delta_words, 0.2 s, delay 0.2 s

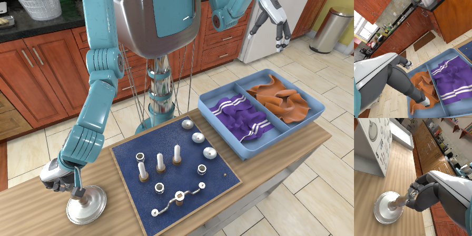R -297 551 220, 1 100 0, -100 1 3, 21, tips 14 29 124, 25 65 125, 6 65 124. L 317 341 659, 0 100 0, -70 0 72, 96, tips 15 12 123, 21 -106 124, 4 -106 125. Base. Camera 713, 1 75 66, 100 -2 0

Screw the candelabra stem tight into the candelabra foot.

R away 1 ccw 38 open 10t501494500i500507500m500507500 L left 1 B500500500
